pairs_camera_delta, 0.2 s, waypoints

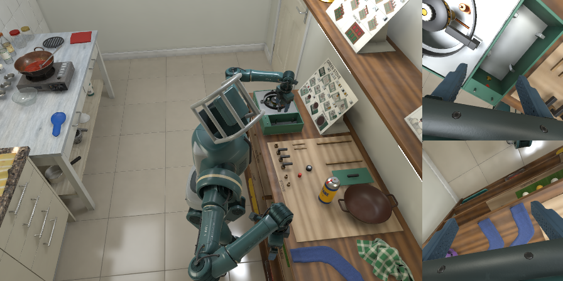R 225 374 1122, 1 66 75, 16 -74 65, 110. L 418 -205 1794, 1 64 77, 46 68 -57, 74. Base. Camera 1390, -1 -66 -75

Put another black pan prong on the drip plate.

R: position x=+0 y=+0 z=+0 | L: position x=-1 y=+44 z=-28 rotation rx=-0.7 ry=-10.5 rz=-12.0 | base forward=+0 left=+0 turn_left=+0.0
